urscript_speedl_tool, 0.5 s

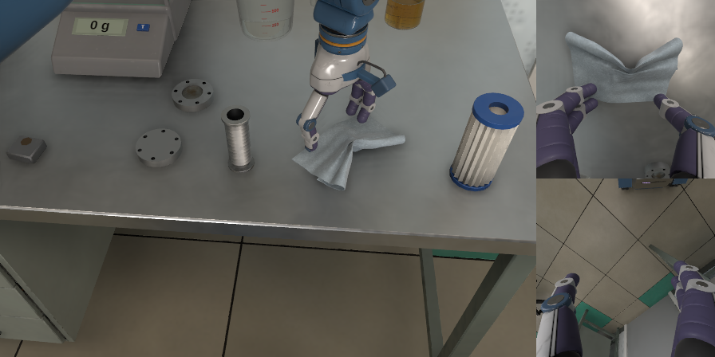R 438 473 106, 0 100 0, -63 0 78, 126, tips 0 -75 146, 12 74 147, -12 74 147. L 80 529 541, 0 100 0, -76 0 -65, 79, tips 0 49 145, 12 -47 146, -12 -48 147. Camera 565, -3 77 64, 100 4 0

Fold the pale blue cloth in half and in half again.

speedl(in_tool([0.000, 0.000, 0.000, 0.00, 0.00, 0.00]), a=5) # right
rq_move(0) # right
set_thumb([0.000, 0.000, 0.000]) # right
set_index([0.000, 0.000, 0.000]) # right
set_middle([0.000, 0.000, 0.000]) # right
speedl(in_tool([-0.001, -0.001, 0.037, 0.00, -0.01, -0.01]), a=5) # left
rq_move(94) # left
set_thumb([0.000, 0.000, 0.000]) # left
set_index([0.000, 0.000, 0.000]) # left
set_middle([0.000, 0.000, 0.000]) # left
